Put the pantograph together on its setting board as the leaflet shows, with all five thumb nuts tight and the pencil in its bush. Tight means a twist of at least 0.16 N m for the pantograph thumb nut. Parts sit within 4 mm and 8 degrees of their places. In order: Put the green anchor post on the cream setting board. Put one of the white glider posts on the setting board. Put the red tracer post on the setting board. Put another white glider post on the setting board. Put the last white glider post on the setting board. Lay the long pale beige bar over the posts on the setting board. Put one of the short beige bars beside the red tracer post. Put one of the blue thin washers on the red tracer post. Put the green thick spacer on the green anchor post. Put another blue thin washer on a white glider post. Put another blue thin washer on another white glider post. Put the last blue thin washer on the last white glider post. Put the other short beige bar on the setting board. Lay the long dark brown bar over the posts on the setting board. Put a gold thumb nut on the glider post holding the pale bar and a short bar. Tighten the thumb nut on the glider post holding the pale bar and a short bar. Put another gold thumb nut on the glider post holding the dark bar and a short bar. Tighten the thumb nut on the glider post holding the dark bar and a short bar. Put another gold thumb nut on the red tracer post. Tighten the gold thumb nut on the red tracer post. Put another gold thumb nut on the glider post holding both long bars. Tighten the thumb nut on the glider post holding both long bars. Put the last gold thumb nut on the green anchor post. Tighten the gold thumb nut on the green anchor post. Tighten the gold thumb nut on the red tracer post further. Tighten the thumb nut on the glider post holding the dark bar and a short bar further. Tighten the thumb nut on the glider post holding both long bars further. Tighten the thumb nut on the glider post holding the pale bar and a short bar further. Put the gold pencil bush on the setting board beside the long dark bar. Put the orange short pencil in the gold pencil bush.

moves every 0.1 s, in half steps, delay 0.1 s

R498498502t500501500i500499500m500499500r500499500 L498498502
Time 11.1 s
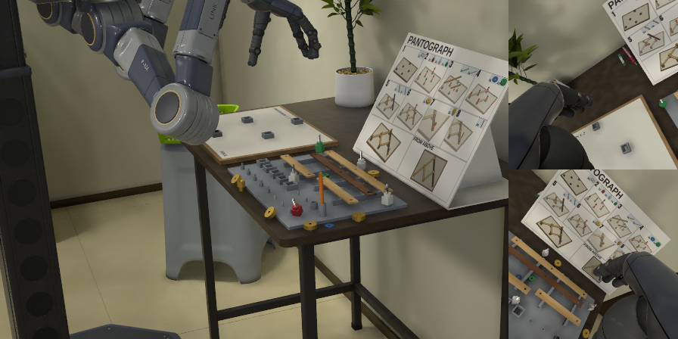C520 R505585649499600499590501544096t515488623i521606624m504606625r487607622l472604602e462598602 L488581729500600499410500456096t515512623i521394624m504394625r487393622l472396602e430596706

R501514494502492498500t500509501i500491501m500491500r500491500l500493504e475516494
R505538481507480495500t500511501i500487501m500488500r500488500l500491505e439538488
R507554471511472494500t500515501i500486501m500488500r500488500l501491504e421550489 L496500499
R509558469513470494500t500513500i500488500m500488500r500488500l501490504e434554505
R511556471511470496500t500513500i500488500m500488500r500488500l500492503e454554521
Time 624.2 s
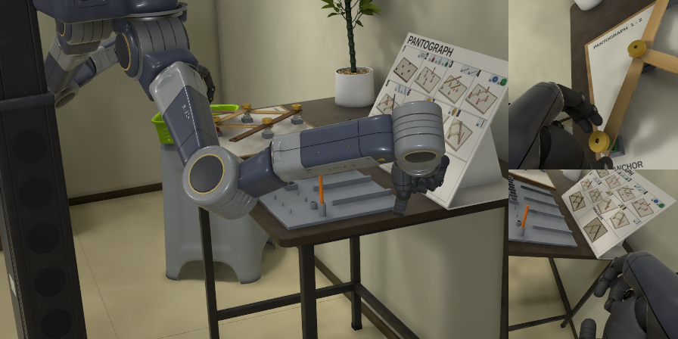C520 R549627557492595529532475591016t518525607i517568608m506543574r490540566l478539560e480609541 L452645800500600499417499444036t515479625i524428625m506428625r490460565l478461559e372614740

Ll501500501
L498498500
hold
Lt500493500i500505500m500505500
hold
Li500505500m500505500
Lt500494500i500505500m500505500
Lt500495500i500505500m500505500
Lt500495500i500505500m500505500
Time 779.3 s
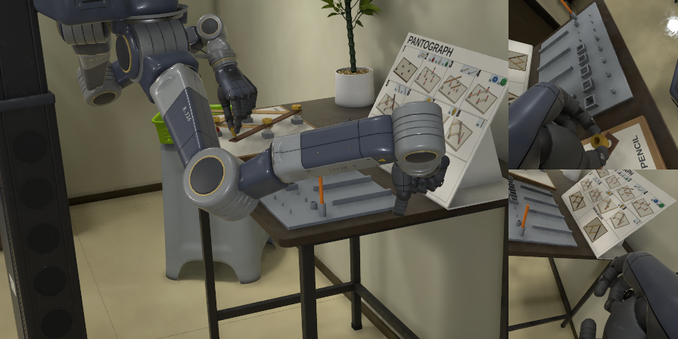C520 R549627557492595529532475591016t518525607i517569607m506543574r490540566l478539560e480609541 L477641724499600500450500587004t515467624i516440625m507455563r490457556l478458551e396615749

L499508496
hold
L498502500
L498504502
L498504502
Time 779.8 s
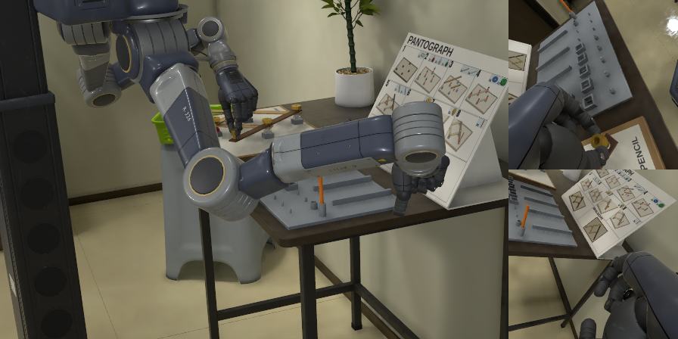C520 R549627557492595529532475591016t518525607i517569607m506543574r490540566l478539560e480609541 L477643723499600500450500587004t515467624i516440625m507455563r490457556l478458551e396616748

L498504502
L498498500
hold
hold
L498500502
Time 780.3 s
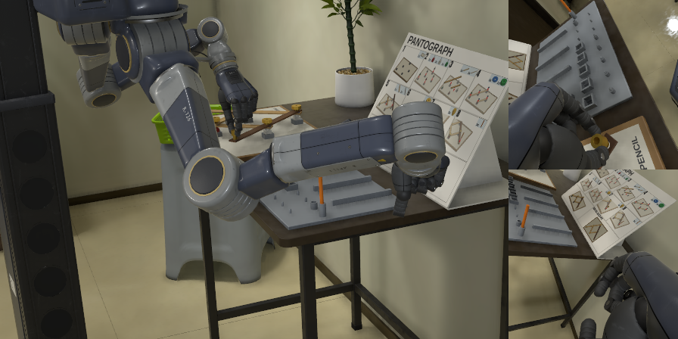C520 R549627557492595529532475591016t518525607i517569607m506543574r490540566l478539560e480609541 L477643723499600500450500587004t515467624i516440625m507455563r490457556l478458551e396616748

hold
hold
hold
L498502500
L498504500
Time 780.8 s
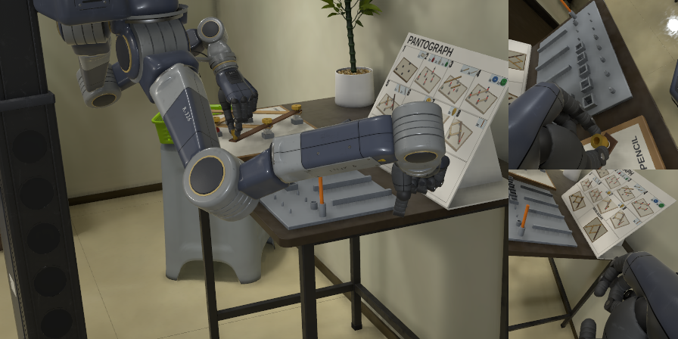C520 R549627557492595529532475591016t518525607i517569607m506543574r490540566l478539560e480609541 L477643723499600500451500587004t515467624i516440625m507455563r490457556l478458551e396616748

L498506500t501489497i501509497
L498506500
L498506502
L500506502
L498500500
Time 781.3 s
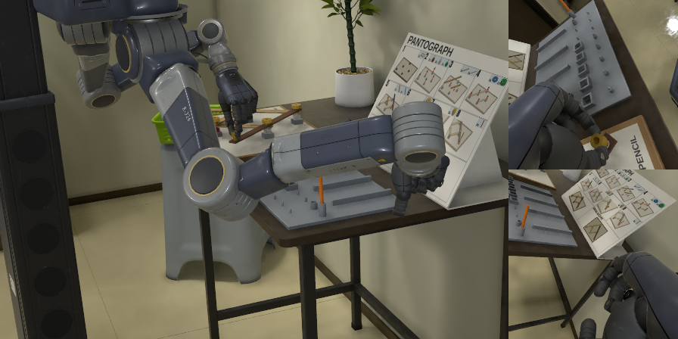C520 R549627557492595529532475591016t518525607i517569607m506543574r490540566l478539560e480609541 L477644723499600500451500587004t515467624i516440625m507455563r490457556l478458551e396617748

L498498500
hold
hold
hold
hold
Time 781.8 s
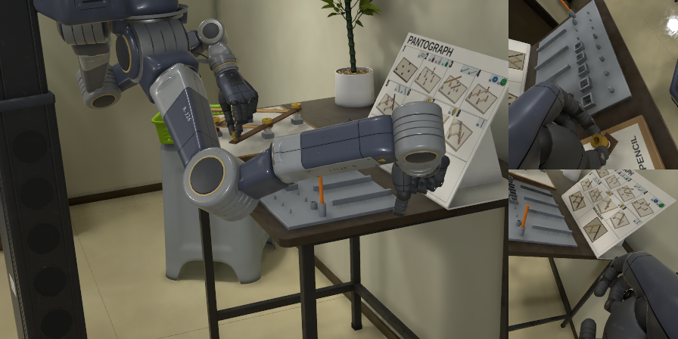C520 R549627557492595529532475591016t518525607i517569607m506543574r490540566l478539560e480609541 L477644723499600500450500587004t515467624i516440625m507455563r490457556l478458551e396617748

hold
L500500502
L500502502
L498502502
hold
L496502501
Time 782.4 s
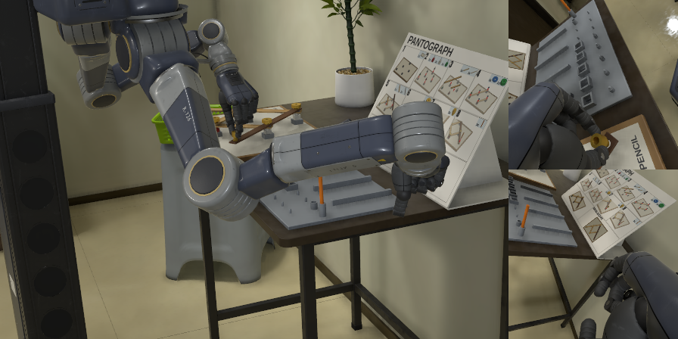C520 R549627557492595529532475591016t518525607i517569607m506543574r490540566l478539560e480609541 L477644723499600500451500587004t515467624i516440625m507455563r490457556l478458551e396617748

hold
L496502499
hold
L498500500
L500500498
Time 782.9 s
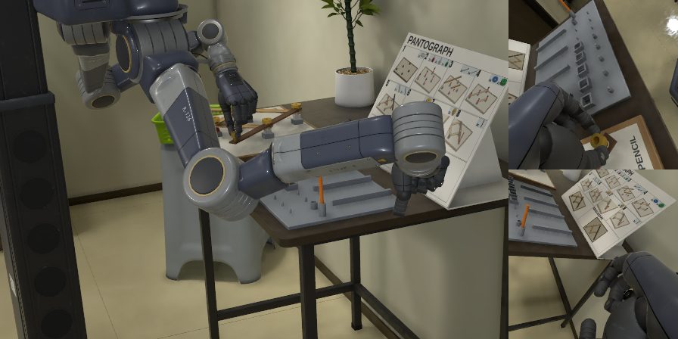C520 R549627557492595529532475591016t518525607i517569607m506543574r490540566l478539560e480609541 L477644723499600500451500587004t515467624i516440625m507455563r490457556l478458551e396617747

hold
L500500500
L500500502
L499502504
L497502504
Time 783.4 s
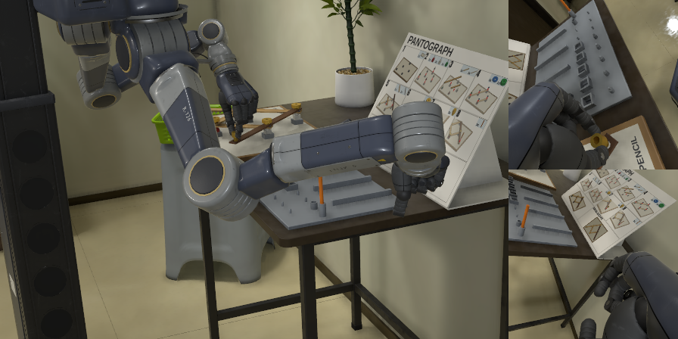C520 R549627557492595529532475591016t518525607i517569607m506543574r490540566l478539560e480609541 L477644723499600500450500587004t515467624i516440625m507455563r490457556l478458551e397617747

L495500503
hold
L496502501
hold
L496500499
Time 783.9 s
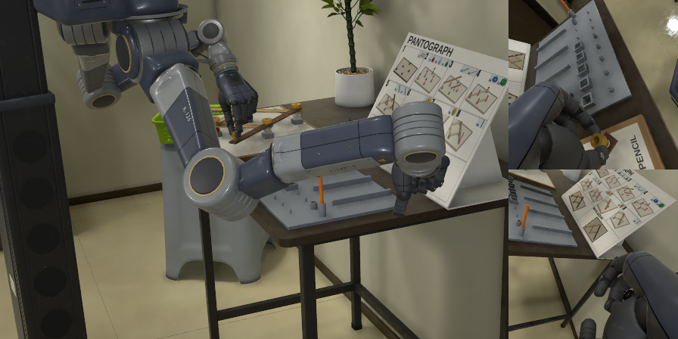C520 R549627557492595529532475591016t518525607i517569607m506543574r490540566l478539560e480609541 L477644723499600500451500587004t515466624i516440625m507455563r490457556l478458551e396617747

L498500498
hold
L500500498
L502500500
hold
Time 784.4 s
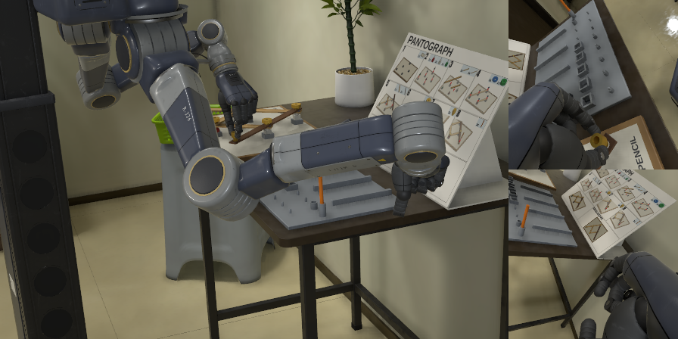C520 R549627557492595529532475591016t518525607i517569607m506543574r490540566l478539560e480609541 L477644723499600500450500587004t515466624i516440625m507455563r490457556l478458551e396617747

L497502504
hold
hold
hold
hold
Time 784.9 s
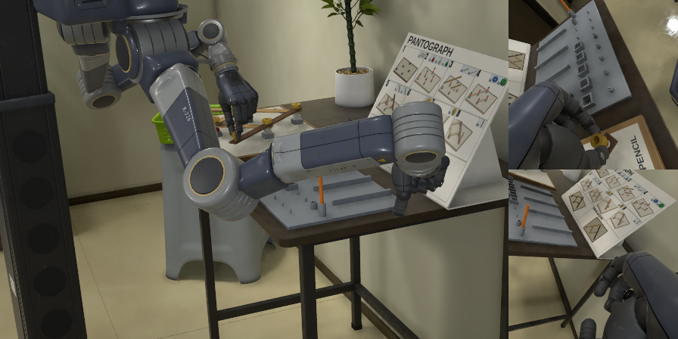C520 R549627557492595529532475591016t518525607i517569607m506543574r490540566l478539560e480609541 L477644723499600500451500587004t515466624i516440625m507455563r490457556l478458551e396617747

L498502502
L498504502
L498506502
hold
L498504502
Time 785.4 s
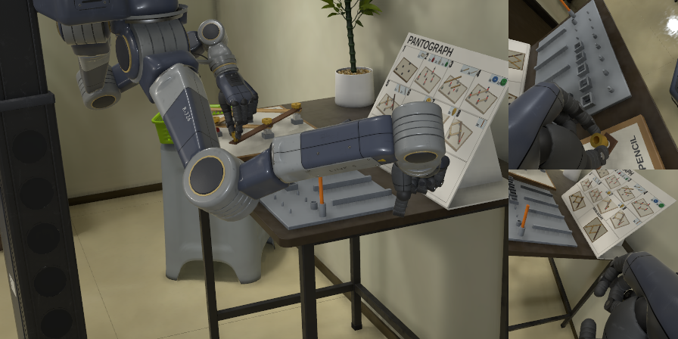C520 R549627557492595529532475591016t518525607i517569607m506543574r490540566l478539560e480609541 L477645723499600500451500587004t516466624i516440625m507455563r490457556l478458551e396617747

hold
hold
hold
L498498502
L500496502
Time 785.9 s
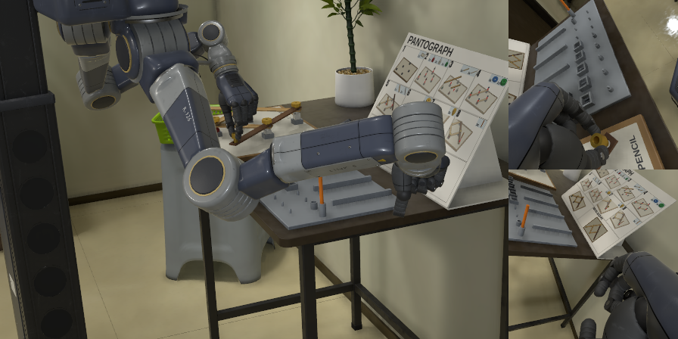C520 R549627557492595529532475591016t518525607i517569607m506543574r490540566l478539560e480609541 L477645723499600500451500587004t515466624i516440625m507455563r490457556l478458551e396617747

hold
L498500500
L496500497
hold
L496500499
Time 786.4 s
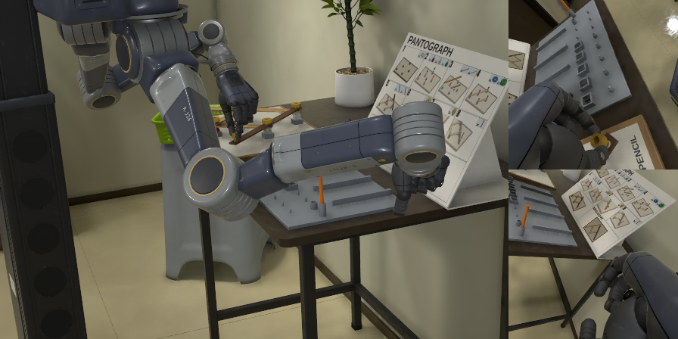C520 R549627557492595529532475591016t518525607i517569607m506543574r490540566l478539560e480609541 L477645723499600500450500587004t515466624i516440625m507455563r490457556l478458551e396617747

L494500501
L495500503
hold
L499498504
L502498502
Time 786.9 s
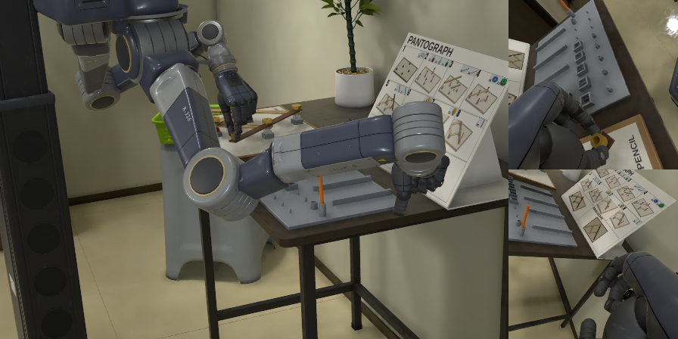C520 R549627557492595529532475591016t518525607i517569607m506543574r490540566l478539560e480609541 L477645723499600500450500587004t515466624i516440625m507455563r490457556l478458551e396617747

hold
L502500498
L500500498
L499498496
L497500495
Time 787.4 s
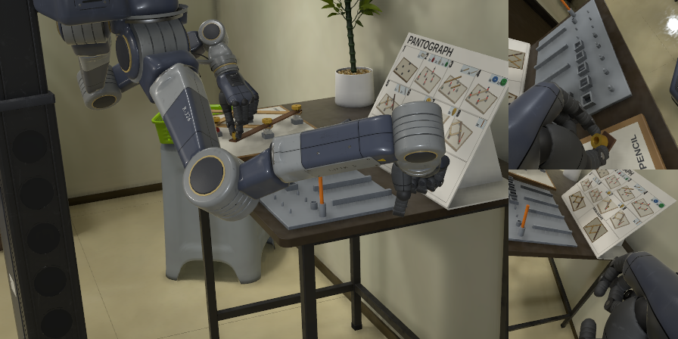C520 R549627557492595529532475591016t518525607i517569607m506543574r490540566l478539560e480609541 L478645724499600500450500587004t516467624i516440625m507455563r490457556l478458551e397617747

L495500495
L494498497
L494498501
L495500503
L497500504
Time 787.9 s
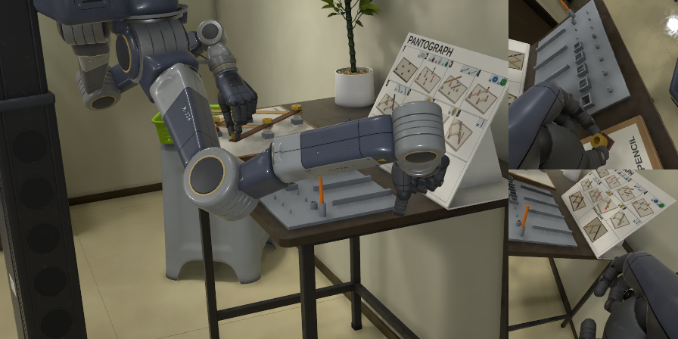C520 R549627557492595529532475591016t518525607i517569607m506543574r490540566l478539560e480609541 L477644723499600500450500587004t515467624i516440625m507455563r490457556l478458551e396618747

L499500504
L501498504
L500498500
L498500498
L498500498
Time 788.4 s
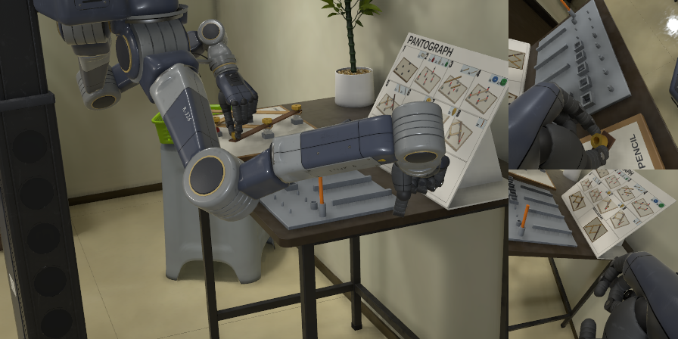C520 R549627557492595529532475591016t518525607i517569607m506543574r490540566l478539560e480609541 L477644724499600500451500587004t515467624i516440625m507455563r490457556l478458551e396617747

hold
hold
L498500500
hold
L498502500
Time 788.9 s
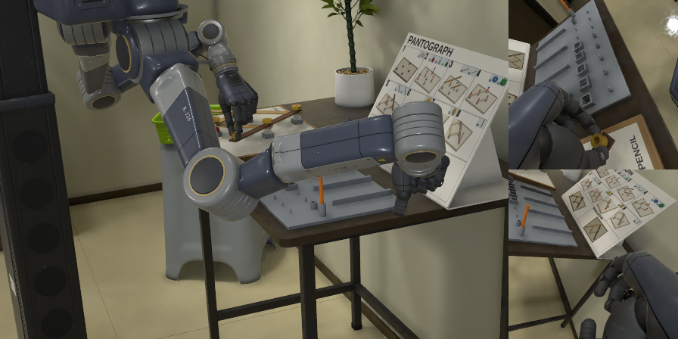C520 R549627557492595529532475591016t518525607i517569607m506543574r490540566l478539560e480609541 L477645723499600500450500587004t515467624i516440625m507455563r490457556l478458551e396617747

L498504500
hold
hold
hold
L498502500t500489496
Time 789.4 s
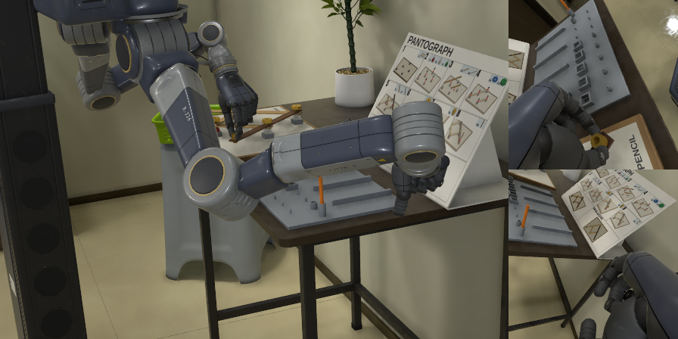C520 R549627557492595529532475591016t518525607i517569607m506543574r490540566l478539560e480609541 L477645723499600500450500587004t515467624i516440625m507455563r490457556l478458551e396618747

L498502502
L498502502
Lt501491498i501509498
Li501508498
hold
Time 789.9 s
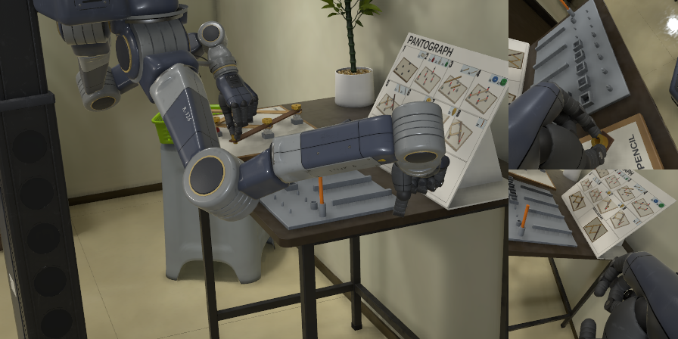C520 R549627557492595529532475591016t518525607i518569607m506543574r490540566l478539560e480609541 L477646723499600500450500587000t514464623i516443625m507455563r490457556l478458550e396618747

Lt502490497i502509497
hold
Li501509497
Lt502495499i500504499m500501502r500501502l501501502
Lt501500500i499499500m500501504r500502504l501502503
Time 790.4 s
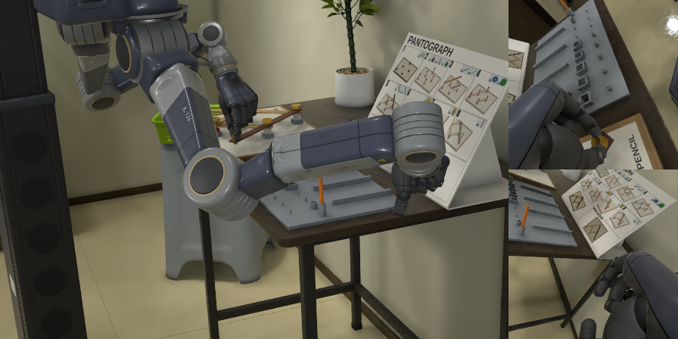C520 R549627557492595529532475591016t518525607i518569607m506543574r490540566l478539560e480609541 L477646723499600500451500587001t513465624i517443625m507455563r490457556l478458550e396618747

Lt501505500i499494500m500501505r500502505l501501504
Lt501508500i499490500m499501505r500501505l501501504
Lt501508500i499491500m499501505r500501505l501501504
Lm499500505r500501504l501501504
Lm500500502r500500502l500500502
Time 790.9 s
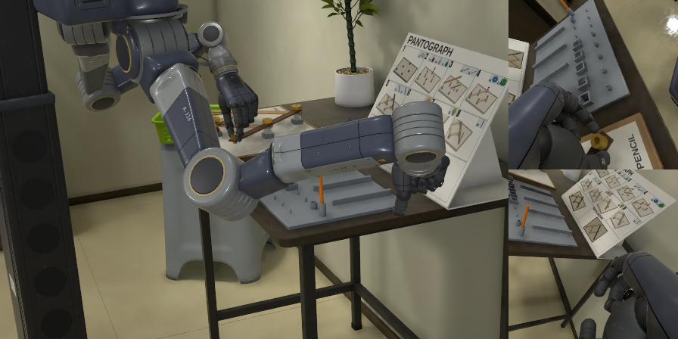C520 R549627557492595529532475591016t518525607i517569607m506543574r490540566l478539560e480609541 L477646724499600500450500587013t515473624i515433625m506457571r490459563l479461557e396618746

Lm500500502r500500502l500500502
hold
hold
L499470496m500500501
L502438490e516472525
L508416479t500495499i500504499m500500499e528460536
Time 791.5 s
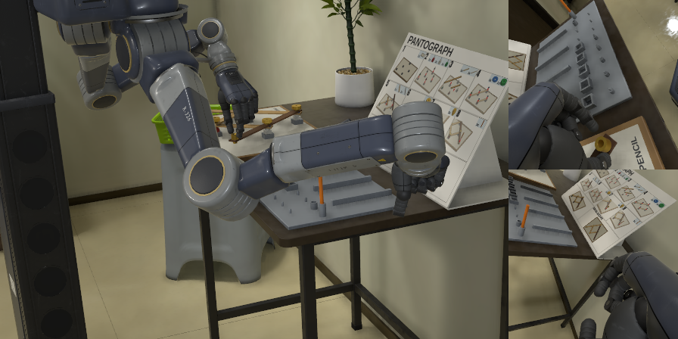C520 R549627557492595529532475591016t518525607i517569607m506543574r490540566l478539560e480609541 L477641723499600500450500587016t515475624i515432625m506457574r490460566l479461559e397617747

L513410464t500499500i500501500m500500501
L524426439500502500500t500497500i500503500m500499500
L534452417t501494499i501506499m500500498r500500498l500500498
L540476406498502500500t500499500i500501500m500499500r499500500l500500501e572484505
L541492402498502500500t500502501i500498501m500500501r500500501l500500501e574486498
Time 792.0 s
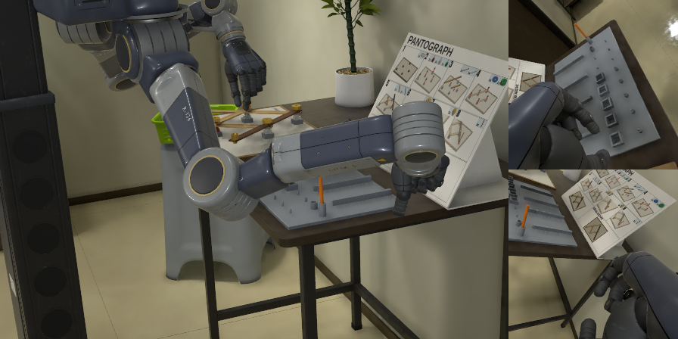C520 R549627557492595529532475591016t518525607i517569607m506543574r490540566l478539560e480609541 L484623707499600500451499587008t515470623i516437625m506457573r490460565l479461558e410608754

L541500400i499496501e578490488
L541500400500502498500e583490481
L541500400t500501500e584490475
L541500400498502498500e585488469
L541500402e584484463
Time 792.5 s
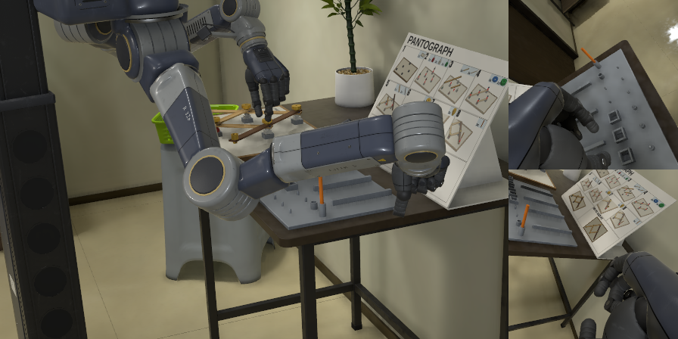C520 R549627557492595529532475591016t518525607i517569607m506543574r490540566l478539560e480609541 L496623680499600500453499588013t515473625i515433625m506456574r490460566l478461560e432604751

L541500400e584484455
L541500400500502498500e581482446
L541500402e578480441
L543498402498502498500e573478436
L545498403e566480429
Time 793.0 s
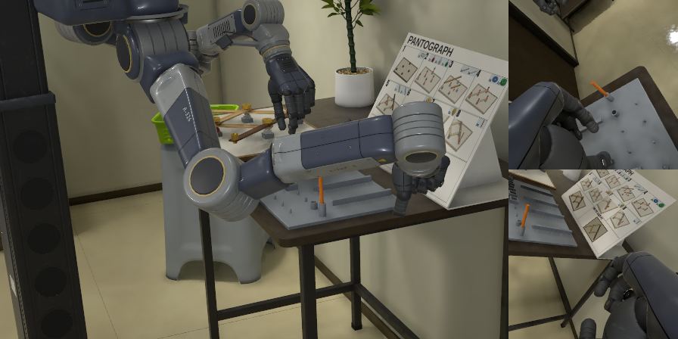C520 R549628557492595529532475591016t518525607i517569607m506543574r490540566l478539560e480609541 L507623652499600500455499589014t515473624i515433625m506456574r490460566l478461560e455599738

L545498403e561478424
L540502406e553480422
L535504421500502498500e539484432
L527506442e529486444
L519512465
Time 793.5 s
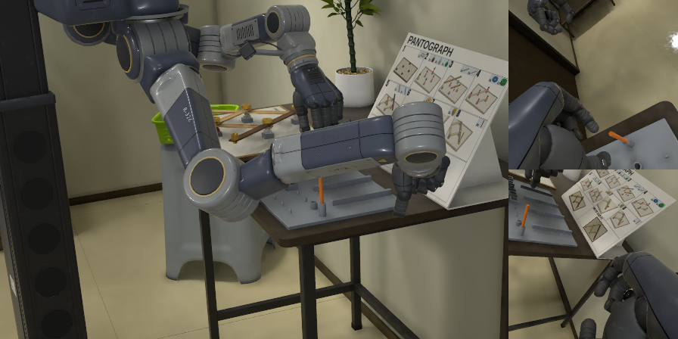C520 R549627557492595529532475591016t518525607i517569607m506543574r490540566l478539560e480609541 L518623629499600500456499590014t515473624i515433625m506456574r490460566l478461560e470593718

L510516481
L503510493498500500500
L498504500
hold
hold
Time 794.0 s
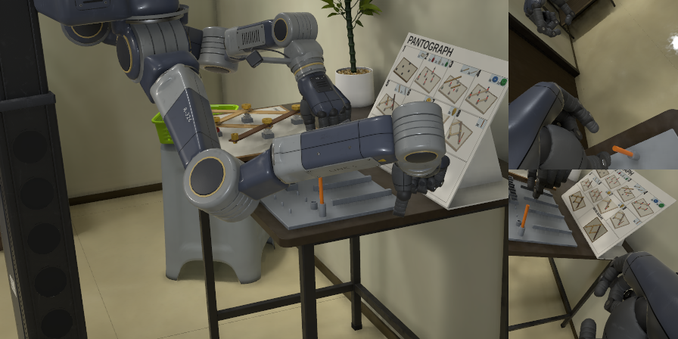C520 R549627557492595529532475591016t518525607i517569607m506543574r490540566l478539560e480609541 L521626624499600500456500590014t515473624i515433625m506456574r490460566l478461560e472593713

L498518502
L498538502500500498500
L498542502
L496536499
L498530500
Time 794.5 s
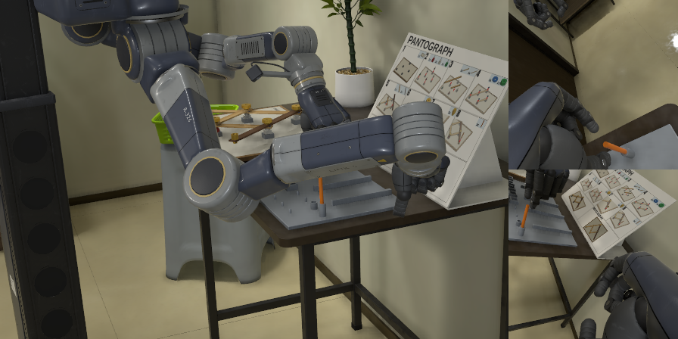C520 R549627557492595529532475591016t518525607i517569607m506543574r490540566l478539560e480609541 L521632624500600500456500590014t515473624i515433625m506456574r490460566l478461560e471597713

L498524502
L498516502
L498510502
L498506502
L498504502
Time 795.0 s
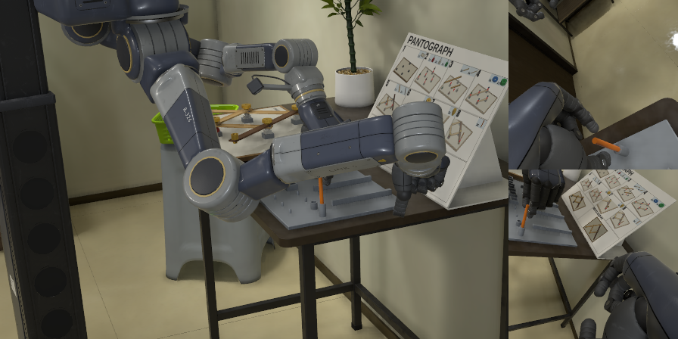C520 R549627557492595529532475591016t518525607i517569607m506543574r490540566l478539560e480609541 L521639624500600500456500590014t515473624i515433625m506456574r490460566l478461560e469600713

hold
hold
Lt500495500i500504500
Lt500494500i500505500
Li500505500
Lt500495500i500506500
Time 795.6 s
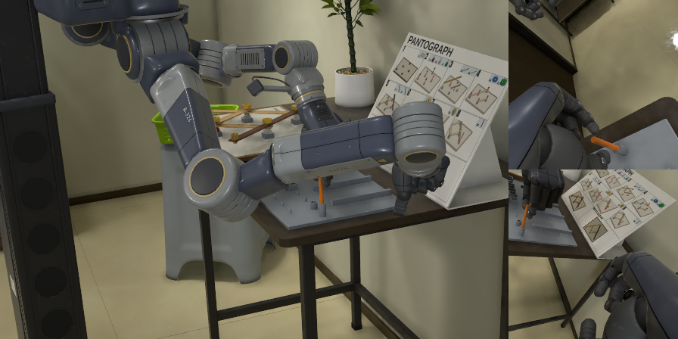C520 R549627557492595529532475591016t518525607i517569607m506543574r490540566l478539560e480609541 L521639624500600500456500590009t515470625i515436626m506456574r490460566l478461560e469600713

Lt500495500i501505500
Li501506500
Lt500495500i501506500
Lt500495500i501506500
Lt500499499i500503499
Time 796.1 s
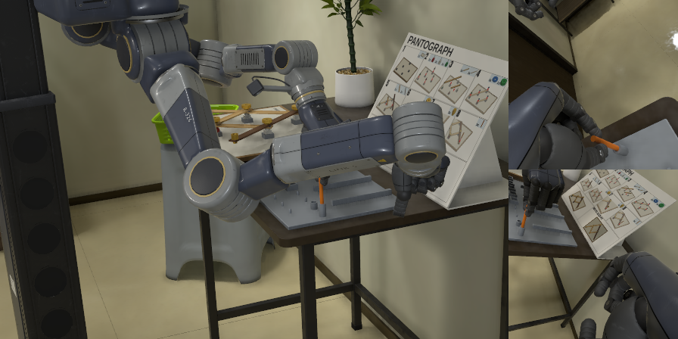C520 R549627557492595529532475591016t518525607i517569607m506543574r490540566l478539560e480609541 L521639624500600500456500590000t515464625i516443626m506456574r490460566l478461560e469600713

Lt501495498i501506498m500500499r500500499l501500499
Lt501491496i501510496m500500497r500500497l501500497
Lt501487496i502511496
Lt501488496m500500497r500500497
L496494499i502511496m500500497r500500497l500500498
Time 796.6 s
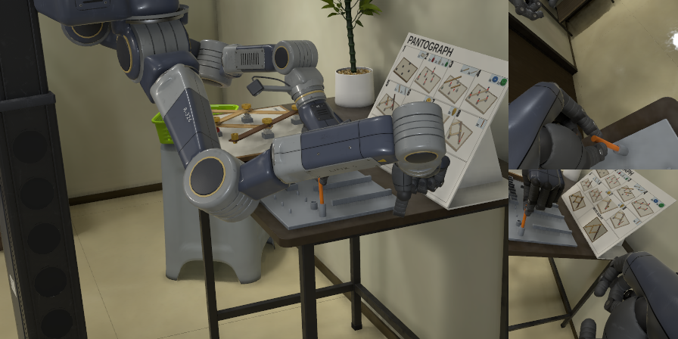C520 R549627557492595529532475591016t518525607i517569607m506543574r490540566l478539560e480609541 L521639624500600500456500590000t515462624i516445626m506456572r490460564l479461557e469600713

L496478499m500500497l500500498
L498456502m500500497r500500497l501500498e512474502
L497430506m500500497r500500497l501499498e515462505
L491414515500498500500e512460510
L477428545m500500497r500499497l500500498e495476536
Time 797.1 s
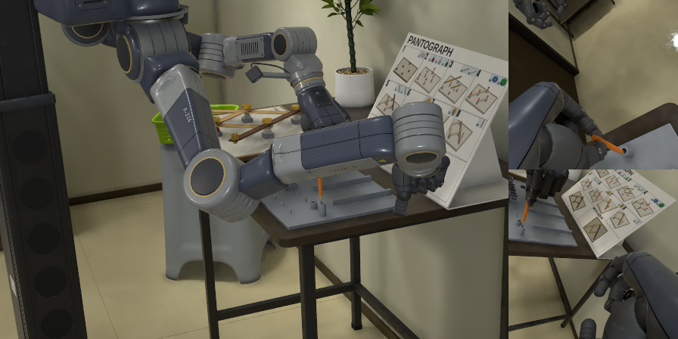C520 R549627557492595529532475591016t518525607i517569607m506543574r490540566l478539560e480609541 L521630624500600500456500590000t515462624i516445626m506456567r490460560l479460554e471595714

L466454575m500500497l500500498e476494563
L458478594498498502500e459510576
L455490599
L455498599m500499498r499499499l500499499
L453500597500498500500
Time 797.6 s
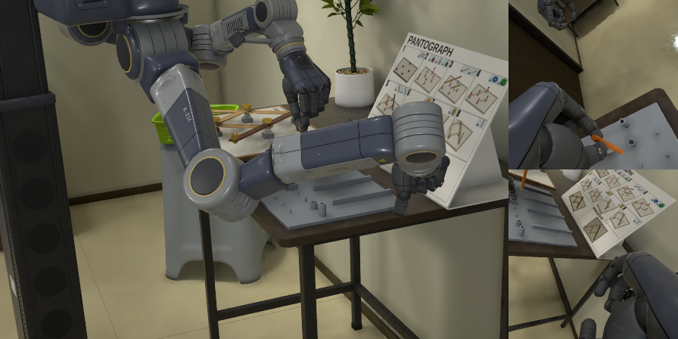C520 R549627557492595529532475591016t518525607i517569607m506543574r490540566l478539560e480609541 L513619641500600499455501589000t515462624i516445626m507456564r491459557l479460552e463595730

L453502599e429522564
L455502601e426518557
L455502601500498502500r500498499l500499500e421518550
L455500599
L455500599
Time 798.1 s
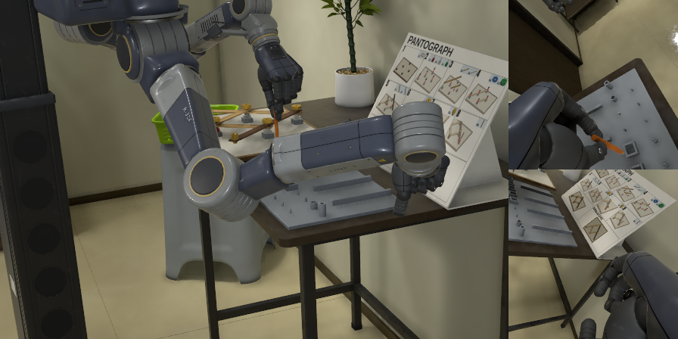C520 R549627557492595529532475591016t518525607i517569607m506543574r490540566l478539560e480609541 L502619667501600498453502588000t515462624i516445626m507455562r490458556l479459551e443601747

L455500599500498502500
L455500599e418512525
L455500601e421508520
L455500601500498500500e424508512
L455500597e429508507
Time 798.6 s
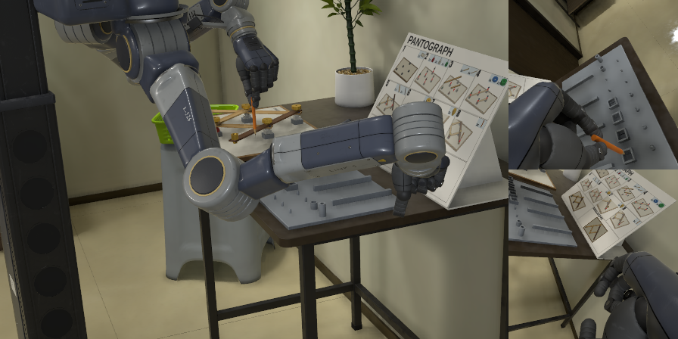C520 R549627557492595529532475591016t518525607i517569607m506543574r490540566l478539560e480609541 L489619697500600498452502587000t515462624i516445626m507455562r490457556l478458551e420606754

L458502592e440504505
L464504585e449502503
L471508566500498502500
L479512545
L489516526
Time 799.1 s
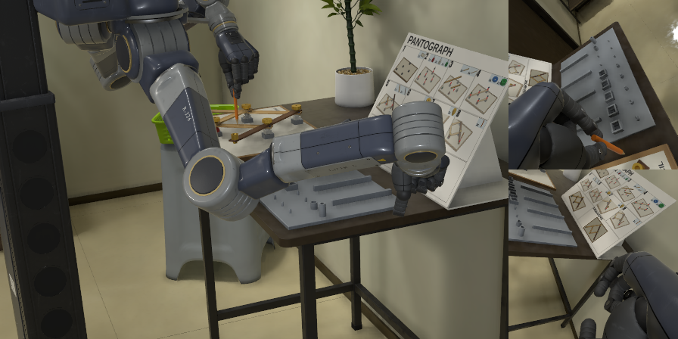C520 R549627557492595529532475591016t518525607i517569607m506543574r490540566l478539560e480609541 L479620720500600497450503587000t515462624i516445626m507455562r490457556l478458551e404608755

L494516511
L497510504
L498504500
hold
hold
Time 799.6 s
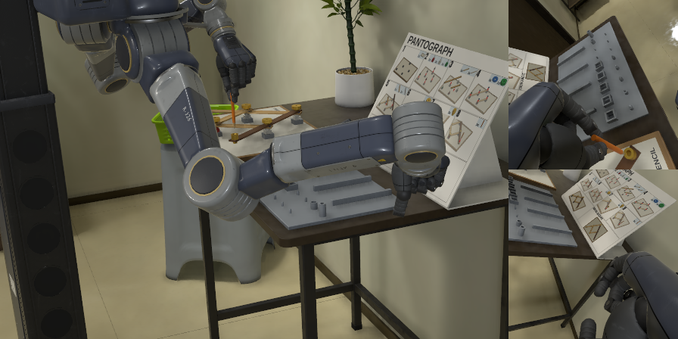C520 R549627557492595529532475591016t518525607i517569607m506543574r490540566l478539560e480609541 L478623724500600497450502586000t515462624i516445626m507455562r490457556l478458551e402609754

hold
L498502502496500499500
L497506504492500500500
L495508503
L498508502
L498506500
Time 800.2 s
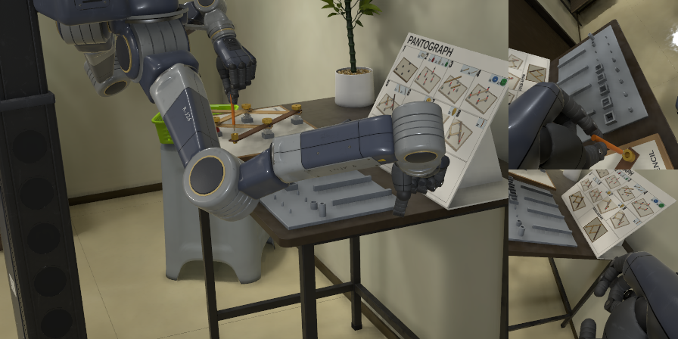C520 R549627557492595529532475591016t518525607i517569607m506543574r490540566l478539560e480609541 L477624724499600493450505586000t515462624i516445626m507455562r490457556l478458551e401611753

L498506500
L498506502
L498506502
L498506500
L498506500
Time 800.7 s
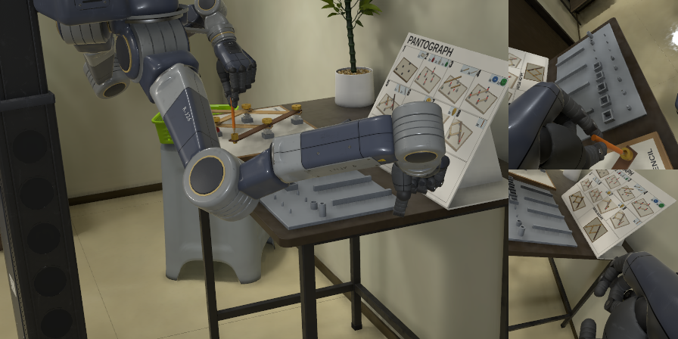C520 R549627557492595529532475591016t518525607i517569607m506543574r490540566l478539560e480609541 L477626724499600494450505586000t515462624i516445626m507455562r490457556l478458551e401612752

hold
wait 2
L498500500
L498502500
L498504500
L498506500
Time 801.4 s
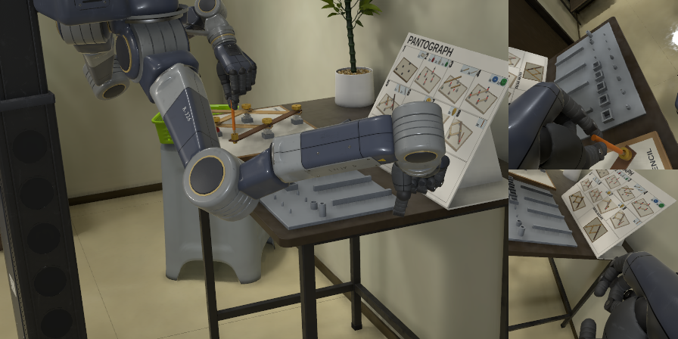C520 R549627557492595529532475591016t518525607i517569607m506543574r490540566l478539560e480609541 L477627724499600494450505586000t515462624i516445626m507455562r490457556l478458551e401612752

L498506502
L498504502t502490497i502512495
L498504500
L498506500
L496506499
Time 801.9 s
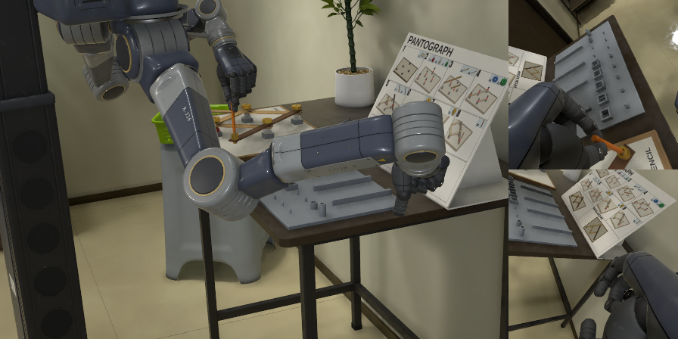C520 R549627557492595529532475591016t518525607i517569607m506543574r490540566l478539560e480609541 L477629724499600494450505586000t515462624i516446625m507455562r490457556l478458551e401613751

L496504499
L498502500
hold
hold
hold
